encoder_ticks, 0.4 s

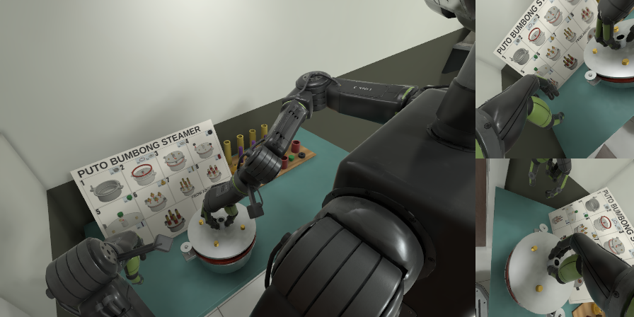R joints 86 2 -102 110 44 -67 72, 354 152 945, 5 -2 -100, 68 73 2, 13, tips 15 33 123, 23 59 125, 6 64 125, -11 43 56, -22 42 51. L joints 6 27 31 126 51 -108 -19, 370 367 971, 0 0 -100, -93 36 0, 36, tips 15 -21 124, 24 -72 125, 7 -72 125, -10 -40 66, -21 -39 60. Torso joints 464. Base. Camera 11 356 1470, 61 -49 -62, -66 -75 -6
3023,2072,884,3299,2546,1284,2869,13,15,33,123,23,59,125,6,64,125,-11,43,56,-22,42,51,2116,2358,2404,3483,2633,822,1828,36,15,-21,124,24,-72,125,7,-72,125,-10,-40,66,-21,-39,60,464,0,0,2048

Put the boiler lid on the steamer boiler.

3023,2070,870,3296,2537,1294,2879,0,15,53,116,22,52,122,5,48,117,-11,44,55,-21,41,51,2122,2361,2404,3485,2637,815,1833,36,15,-21,124,24,-72,125,7,-72,125,-10,-41,66,-21,-39,60,461,0,0,2048
